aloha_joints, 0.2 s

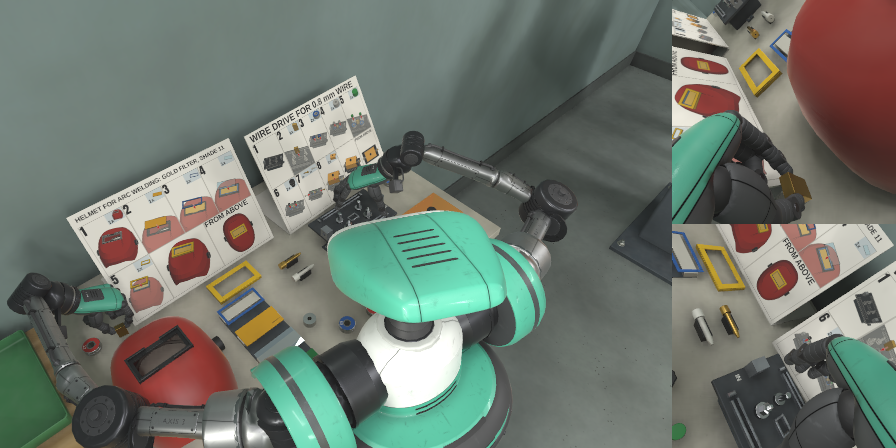R joints 71 73 -48 123 90 -70 4, 458 -205 166, 0 0 -100, 73 68 0, 96, tips 15 -12 123, 21 106 124, 4 106 125, -13 107 122, -28 104 102. L joints 79 57 -60 54 111 -97 -92, 537 408 62, -1 0 -100, -1 100 0, 8, tips 15 -30 124, 16 -61 125, 7 -44 67, -10 -40 59, -21 -40 54. Torso joints 224. Base. Camera -223 322 1032, 57 -38 -73, -55 -83 0
[1.371, 0.988, -1.046, 0.947, 1.932, -1.689, -1.598, 0.08, 0.015, -0.030, 0.124, 0.016, -0.061, 0.125, 0.007, -0.044, 0.067, -0.010, -0.040, 0.059, -0.021, -0.040, 0.054, 1.248, 1.281, -0.835, 2.139, 1.567, -1.229, 0.066, 1.00, 0.015, -0.012, 0.123, 0.021, 0.106, 0.124, 0.004, 0.106, 0.125, -0.013, 0.107, 0.122, -0.028, 0.104, 0.102, 0.224, 0.000, 0.000, 0.000]

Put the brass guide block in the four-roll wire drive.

[1.382, 1.038, -1.057, 1.172, 1.974, -1.622, -1.406, 0.00, 0.017, -0.046, 0.119, 0.018, -0.046, 0.120, 0.007, -0.044, 0.064, -0.010, -0.041, 0.057, -0.021, -0.040, 0.053, 1.248, 1.281, -0.835, 2.139, 1.568, -1.229, 0.065, 1.00, 0.015, -0.012, 0.123, 0.021, 0.106, 0.124, 0.004, 0.106, 0.125, -0.013, 0.107, 0.122, -0.028, 0.104, 0.102, 0.223, 0.000, 0.000, 0.000]
